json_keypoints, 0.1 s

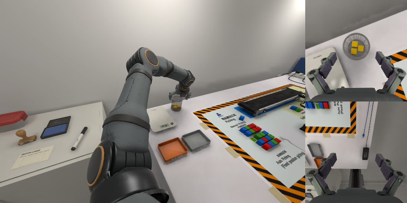R 606 8 320, 0 0 -100, 0 -100 0, 106. L 521 661 108, 16 44 -88, 94 -34 -1, 106. Camera 88 85 550, 31 77 -56, 93 -38 0
{"right": {"points": [606.6, 8.7, 439.5, 606.3, 71.4, 319.4, 606.3, -54.6, 319.7]}, "left": {"points": [502.0, 608.0, 214.0, 579.8, 639.1, 107.5, 461.5, 682.4, 108.2]}}

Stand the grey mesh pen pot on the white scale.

{"right": {"points": [606.5, 8.3, 439.4, 606.2, 71.2, 319.3, 606.3, -54.8, 319.5]}, "left": {"points": [508.3, 622.8, 186.7, 587.0, 655.0, 81.2, 468.4, 697.3, 80.8]}}
